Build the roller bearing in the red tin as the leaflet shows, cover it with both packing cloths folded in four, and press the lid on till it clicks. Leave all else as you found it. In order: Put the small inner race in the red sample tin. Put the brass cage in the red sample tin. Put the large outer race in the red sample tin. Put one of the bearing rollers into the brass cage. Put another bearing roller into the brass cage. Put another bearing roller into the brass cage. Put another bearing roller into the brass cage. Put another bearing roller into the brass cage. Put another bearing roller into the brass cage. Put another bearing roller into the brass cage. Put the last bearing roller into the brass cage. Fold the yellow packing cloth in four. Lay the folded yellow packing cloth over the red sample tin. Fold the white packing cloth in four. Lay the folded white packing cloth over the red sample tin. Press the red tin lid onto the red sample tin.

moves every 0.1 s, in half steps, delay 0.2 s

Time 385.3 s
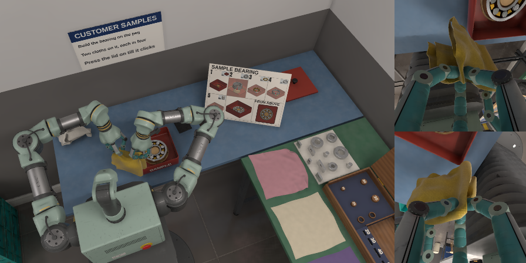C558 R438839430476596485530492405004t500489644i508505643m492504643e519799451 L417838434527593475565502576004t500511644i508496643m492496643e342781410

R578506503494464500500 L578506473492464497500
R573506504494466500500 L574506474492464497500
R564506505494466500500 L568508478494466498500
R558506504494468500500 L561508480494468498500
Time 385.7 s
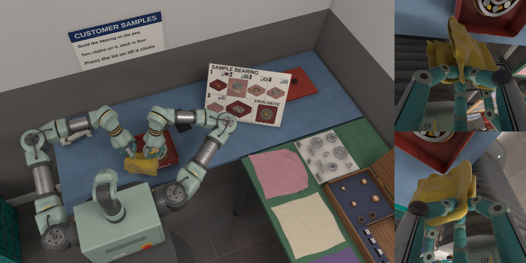C558 R452840431480595476549489413004t500489644i508505643m492504643e532801444 L431839430534591477547505588004t500511644i508497643m492496643e348784413

R552508504494468498500 L553510483494468498500
R545508504494470498500 L547510488494470498500e524506509
R537514503496476499500 L538514490496476499500
R528518504498484499500 L533518493498484499500
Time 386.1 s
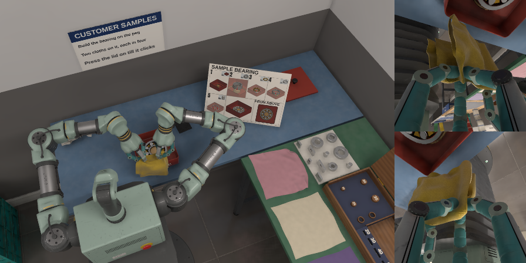C558 R464841432486594469566485426004t500489644i508505643m492504643e540802438 L443841427539590481528508596004t500511644i508497643m492496643e354786415

R525530503500490500500 L525528495500488500500
R521536501500492500500 L521536495500492500500
R517540500500492500500 L517540495500492500500
R513538500 L515540495500494500500
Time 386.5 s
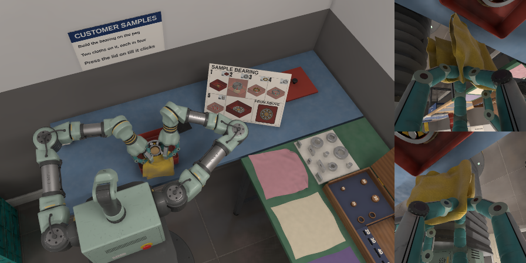C558 R469845433489593466572484433004t500489644i508505643m492504643e542803436 L449844427541590484519509598004t500511644i509497643m492496643e357786416

R509536499502494501500 L512536496
R507530498 L510532497500496500500
R505520498 L505520498
hold
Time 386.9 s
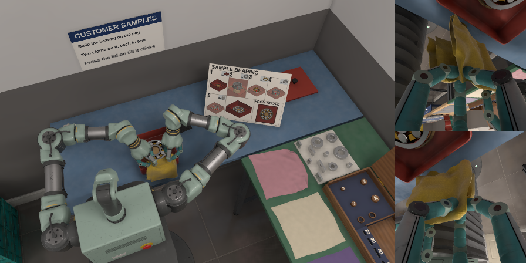C558 R472852433490593466575484436004t500489644i508505643m492504643e544806434 L452852426541590485515510598004t500511644i509497643m492496643e360791418

hold
hold
hold
hold
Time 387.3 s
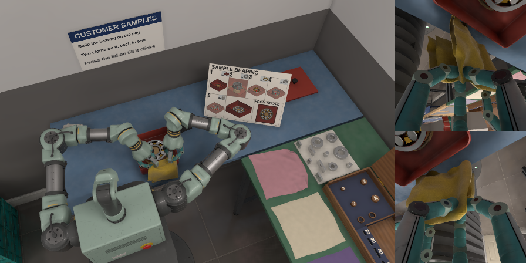C558 R472854433490593466576485436004t500489644i508505643m492504643e545807433 L452854426541590486514510599004t500511644i509497643m492496643e360792418

R497496497
L497496497
hold
R497496497
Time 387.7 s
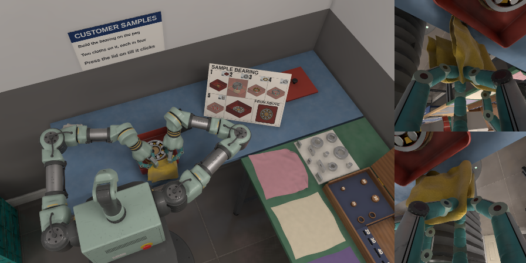C558 R472854433490593466575485436004t500489644i508505643m492504643e545807433 L452854426542590486514510599004t500511644i509497643m492496643e360792418

hold
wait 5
R497504501 L498504499
R497510503 L497510503
R495518509 L495518507
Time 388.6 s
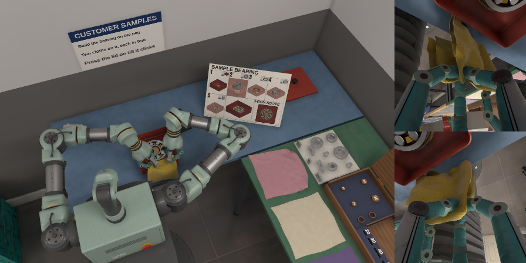C558 R472854433490594466575485436004t500489644i508505643m492504643e545807434 L452854426542590486514510599004t500511644i509497643m492496643e360792418

R494520511 L494520511
R492520516 L493518514
R491516518 L490516520
R489512524 L488512526
